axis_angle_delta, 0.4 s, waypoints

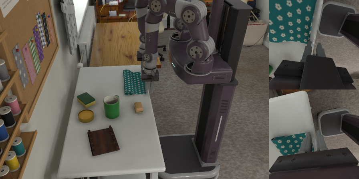R 271 -216 26, -1 0 -100, -100 0 1, 18. L 269 31 25, 1 0 -100, -100 1 -1, 18. Base. Camera 435 1219 833, -6 -83 -56, -100 7 -1

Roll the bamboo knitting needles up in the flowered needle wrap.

right position: 5.7 -0.1 3.4; rotation: -0.32 0.88 -0.35 1.4; gripper: 6.3
left position: 5.6 0.3 3.4; rotation: 0.46 0.77 0.44 0.6; gripper: 7.5
base: 0.0 0.0 0.0
